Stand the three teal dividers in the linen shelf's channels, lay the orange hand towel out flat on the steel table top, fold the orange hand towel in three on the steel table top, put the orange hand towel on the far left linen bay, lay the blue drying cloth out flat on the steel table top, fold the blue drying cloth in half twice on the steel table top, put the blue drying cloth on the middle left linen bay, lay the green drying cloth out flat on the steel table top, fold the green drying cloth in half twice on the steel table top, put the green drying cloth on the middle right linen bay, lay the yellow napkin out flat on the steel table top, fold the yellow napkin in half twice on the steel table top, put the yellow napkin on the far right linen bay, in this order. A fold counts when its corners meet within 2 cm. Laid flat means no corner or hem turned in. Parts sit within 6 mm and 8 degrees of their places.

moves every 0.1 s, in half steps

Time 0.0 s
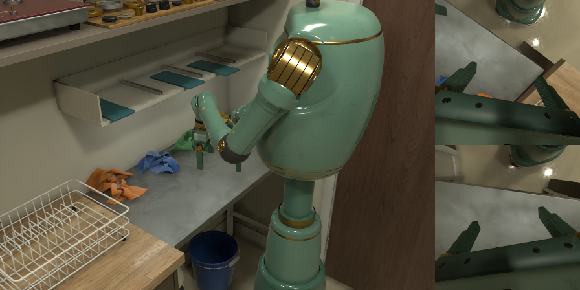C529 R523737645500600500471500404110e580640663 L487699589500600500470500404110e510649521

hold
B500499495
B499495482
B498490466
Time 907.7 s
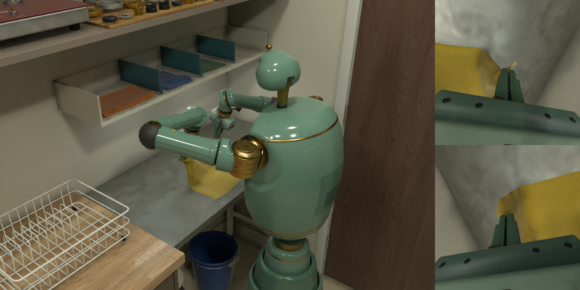C529 R497730694477595522576531443002e566704719 L461729645473595515424469557002e444665574

B476500501
B464500502
B460500502
L503498497 B465500502
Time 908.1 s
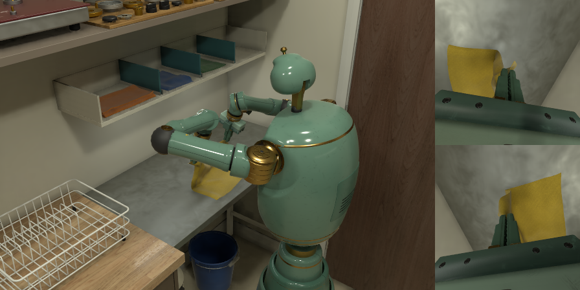C529 R509729683477595522577531444002e576703711 L474729635473595515424469557002e454665565

B480500501
hold
hold
hold
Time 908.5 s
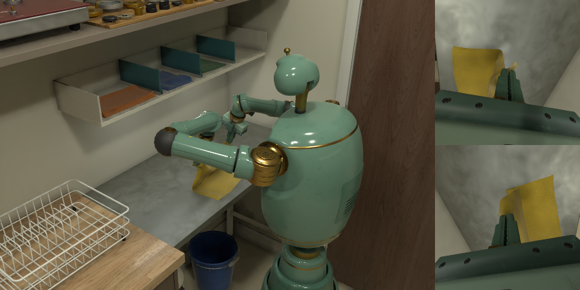C529 R510730682477595521577531444002e579704708 L476730634473595515423470557002e458665561

hold
hold
hold
hold
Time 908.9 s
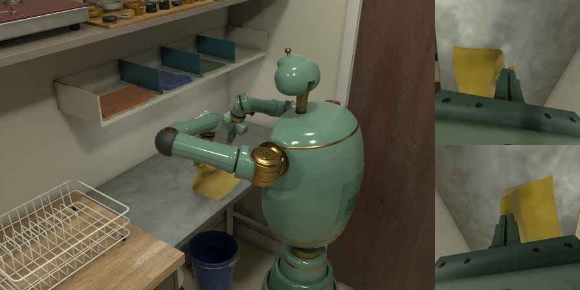C529 R511730682477595521577531444002e579704708 L476729633473595515424469557002e458665561

hold
hold
hold
hold
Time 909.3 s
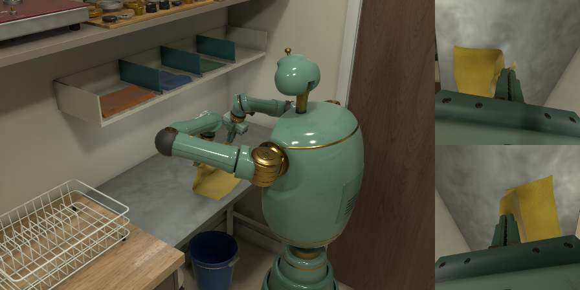C529 R511730682477595522577531444002e579704708 L476729633473595515424469557002e458665561

R502492500e503478505 L502492500
R501480498e509444512 L502480500e506476499
R501466498e511420512 L501466498e509460496
R502454500e512412507 L501456498e511452493
